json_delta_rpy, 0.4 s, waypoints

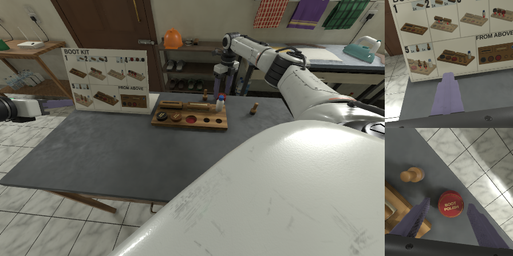R 516 -595 846, -1 1 -100, -9 -100 -1, 78. L 769 65 954, 59 -60 -54, -71 -70 0, 0. Base. Head -40 49. Camera 130 -50 1273, 51 -42 -75, -64 -77 0

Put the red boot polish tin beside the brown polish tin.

{"right": {"position": {"x": -0.3, "y": -3.2, "z": -17.7}, "rotation": {"roll": -0.6, "pitch": -0.7, "yaw": -0.4}}, "left": {"position": {"x": -0.2, "y": 0.1, "z": -0.7}, "rotation": {"roll": 0.1, "pitch": 0.1, "yaw": 0.0}}, "base": {"forward": -0.1, "left": 0.0, "turn_left": 0.0}, "head": {"pan": 0.1, "tilt": 0.0}}
